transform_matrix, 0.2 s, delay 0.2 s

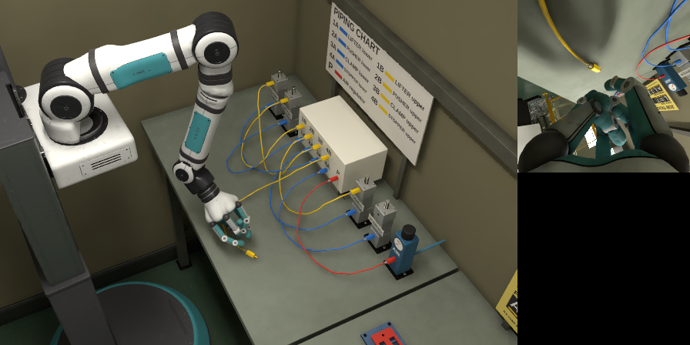R 378 -245 68, 31 -65 -69, 30 -63 72, 24, tips 0 32 90, 15 -5 147, -3 -11 124, 9 -14 107, -15 -5 147. Base. Camera -77 -1137 1398, 34 60 -73, 87 -49 0
matrix: 0.901 0.299 0.313 0.378 0.433 -0.625 -0.649 -0.245 0.002 0.721 -0.693 0.068; gripper: 0.024; thumb: 0.000 0.032 0.090; index: 0.015 -0.005 0.147; middle: -0.003 -0.011 0.124; ring: 0.009 -0.014 0.107; little: -0.015 -0.005 0.147
base: 0.000 0.000 0.000

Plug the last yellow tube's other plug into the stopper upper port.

matrix: 0.903 0.298 0.311 0.377 0.431 -0.627 -0.649 -0.245 0.002 0.720 -0.694 0.054; gripper: 0.030; thumb: 0.000 0.028 0.100; index: 0.015 -0.006 0.147; middle: -0.012 -0.016 0.111; ring: 0.012 -0.016 0.094; little: -0.016 -0.006 0.147
